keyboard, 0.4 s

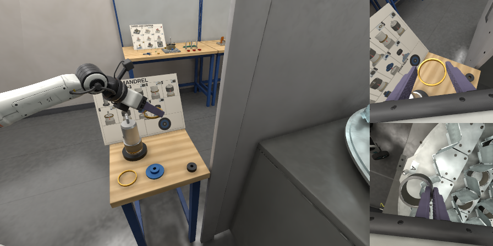R 638 258 45, 8 99 7, 81 -11 58, 8. L -123 347 561, 43 70 56, 79 0 -61, 74. Base. Camera 588, 0 59 81, 100 0 0

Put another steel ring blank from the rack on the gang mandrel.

R> a67 f25 s29 i6 e5 j5 x7 L> a95 f3 w7 q4 x11
